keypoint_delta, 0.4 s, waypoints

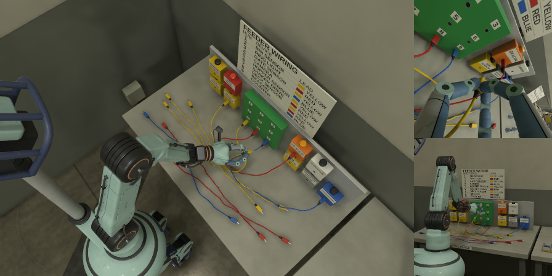R 95 1153 438, 90 40 18, 37 -46 -80, 3, tips 0 -13 145, 2 1 140, -8 10 145. Base. Camera 1343, -5 92 40, 100 5 0

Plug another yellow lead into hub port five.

R509521525470496564486492564t500520488i485492488m522482482
